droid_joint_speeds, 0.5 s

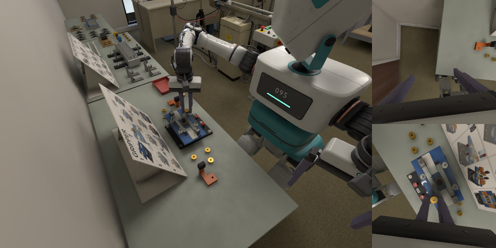R joints 120 60 -104 116 109 -95 2, 388 -265 96, 0 0 -100, 80 -60 0, 23. L joints 136 62 -100 112 -58 110 -113, 346 293 207, 0 0 -100, 23 -97 0, 128. Torso joints 265. Base. Camera 684 266 651, -32 -60 -73, -85 52 -5

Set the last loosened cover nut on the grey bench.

[-0.16, 0.01, 0.18, -0.01, -0.03, -0.08, -2.07, 1.00, 0.00, 0.00, 0.00, 0.00, 0.00, 0.00, 0.00, 0.00, 0.000, 0.000, 0.000, 0.000]
